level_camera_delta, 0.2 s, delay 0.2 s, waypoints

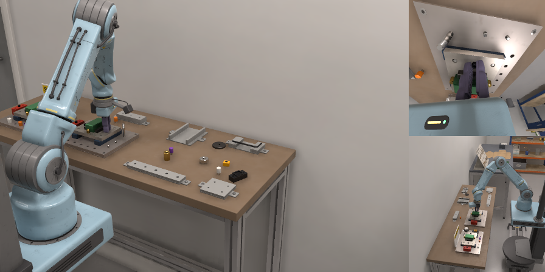R -336 686 1486, 0 100 1, -17 1 -99, 8. Base. Camera 743, 0 43 90, 100 0 0

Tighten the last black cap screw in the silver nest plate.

R498502500499551499492 B500501500
